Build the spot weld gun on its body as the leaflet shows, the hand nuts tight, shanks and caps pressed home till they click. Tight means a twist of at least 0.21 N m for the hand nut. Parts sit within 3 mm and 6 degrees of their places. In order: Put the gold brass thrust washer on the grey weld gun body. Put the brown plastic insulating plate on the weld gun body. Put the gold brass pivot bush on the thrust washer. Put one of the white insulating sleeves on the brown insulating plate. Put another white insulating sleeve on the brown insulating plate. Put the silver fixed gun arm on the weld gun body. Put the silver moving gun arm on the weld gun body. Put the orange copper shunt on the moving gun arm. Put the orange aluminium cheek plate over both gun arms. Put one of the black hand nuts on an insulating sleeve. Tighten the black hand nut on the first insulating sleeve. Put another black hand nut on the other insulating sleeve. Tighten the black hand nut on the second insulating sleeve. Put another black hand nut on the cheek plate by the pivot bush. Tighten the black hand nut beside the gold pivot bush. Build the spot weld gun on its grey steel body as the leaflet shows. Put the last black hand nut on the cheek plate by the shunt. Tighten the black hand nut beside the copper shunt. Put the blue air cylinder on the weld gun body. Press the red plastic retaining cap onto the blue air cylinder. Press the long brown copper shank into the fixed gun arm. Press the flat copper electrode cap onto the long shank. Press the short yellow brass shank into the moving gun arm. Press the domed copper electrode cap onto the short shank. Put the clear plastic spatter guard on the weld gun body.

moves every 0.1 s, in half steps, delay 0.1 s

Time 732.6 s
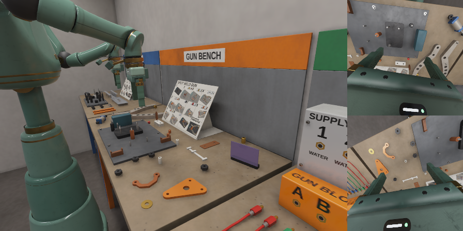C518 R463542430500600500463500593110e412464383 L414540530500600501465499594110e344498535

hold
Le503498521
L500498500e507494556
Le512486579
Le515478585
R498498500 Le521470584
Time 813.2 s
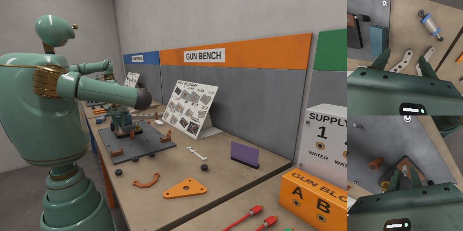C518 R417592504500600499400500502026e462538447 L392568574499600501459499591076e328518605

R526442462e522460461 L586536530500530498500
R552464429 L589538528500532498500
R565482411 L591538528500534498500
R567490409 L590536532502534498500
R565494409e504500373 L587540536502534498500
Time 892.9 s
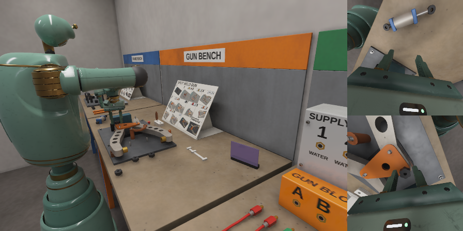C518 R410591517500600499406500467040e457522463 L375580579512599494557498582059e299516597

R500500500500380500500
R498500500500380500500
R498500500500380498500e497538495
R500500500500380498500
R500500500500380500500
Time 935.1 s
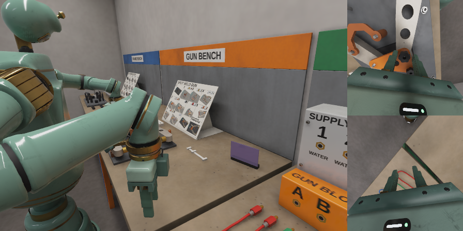C518 R481580340499600500509500600039e432528287 L416591503499600500400499508039e356532544

hold
L500500500
hold
L500500500500504500500
L500500498500506500500
L500500498500506500500
hold
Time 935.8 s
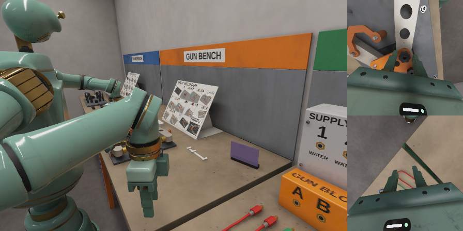C518 R481580340499600500509500600039e432528287 L416591503499600500401499512039e356532544

hold
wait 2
L500498500500504500500
L500498500500506500500
hold
L498500500500502500500
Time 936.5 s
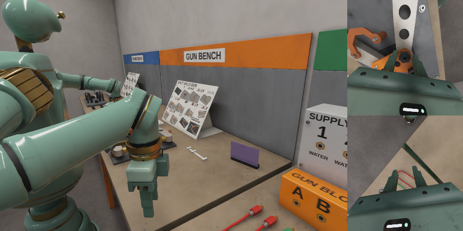C518 R481580340499600500509500600039e432528287 L416591503499600500401499515039e357532544

hold
hold
hold
L500498500500498500500
L500498500500484500500
L500500500500472500500
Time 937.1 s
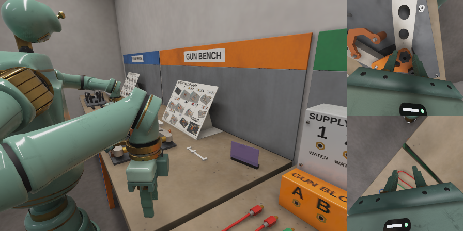C518 R481580340499600500509500600039e432528287 L416591503499600500401499511039e356532544

L500500500500480500500
L500500500500492500500
hold
hold
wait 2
L498498500500504500500
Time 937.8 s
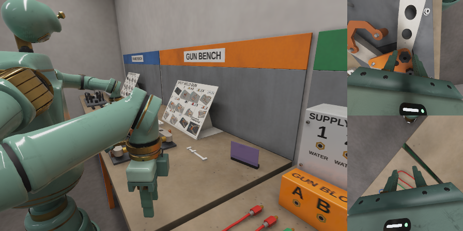C518 R481580340499600500509500600039e432528287 L416591503499600500400499501039e357531544

L498498500500508500500
hold
L500500500
hold
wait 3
L500500500500504500500
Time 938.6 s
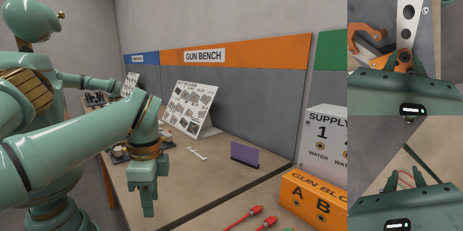C518 R481580340499600500509500600039e432528287 L416591503499600500400499505039e357531544

L498498500500508500500
L498498500
hold
L500500500
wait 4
L500500500500504500500
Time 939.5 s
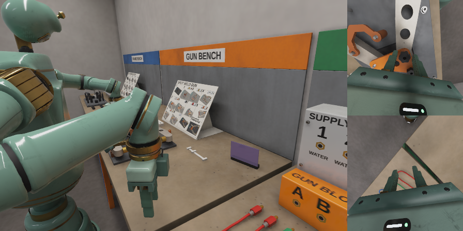C518 R481580340499600500509500600039e432528287 L416591503499600500400499508039e356531544

L500500500500508500500
hold
hold
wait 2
L500498500500504500500
L500498500500508500500
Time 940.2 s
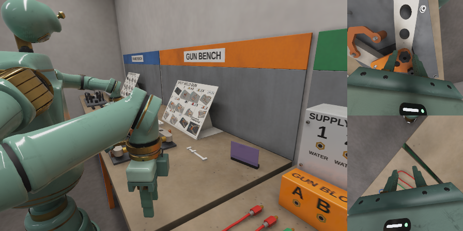C518 R481580340499600500509500600039e432528287 L416591503499600500401499512039e356532544

hold
hold
hold
L498500500500498500500
L498500500500484500500
L498500500500474500500
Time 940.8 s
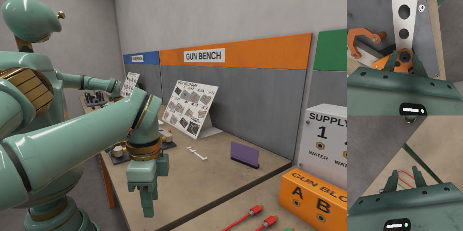C518 R481580340499600500509500600039e432528287 L416591503499600500401499513039e356531544

L500500498500480500500
hold
hold
hold
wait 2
L498498502500504500500
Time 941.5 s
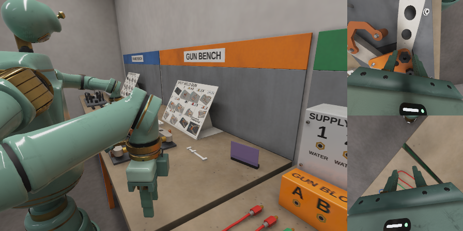C518 R481580340499600500509500600039e432528287 L416591503499600500400499502039e357531544

L498498502500506500500
hold
L500500500500502500500
hold
hold
hold
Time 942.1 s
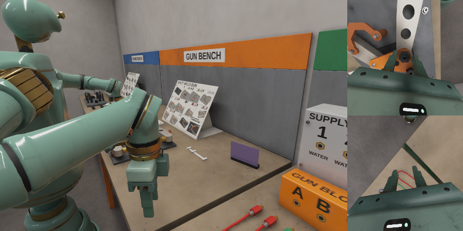C518 R481580340499600500509500600039e432528287 L416591503499600500400499505039e356531544

hold
L500500498500504500500
L500500498500508500500
hold
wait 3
L498498500500504500500
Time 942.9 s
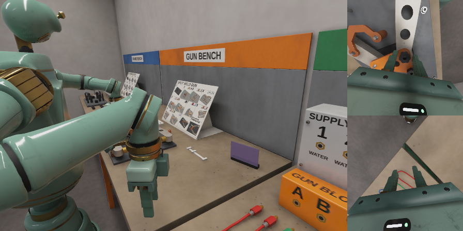C518 R481580340499600500509500600039e432528287 L416591503499600500400499509039e357531544

L498498500500508500500
hold
hold
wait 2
L500500500500504500500
L500500502500508500500
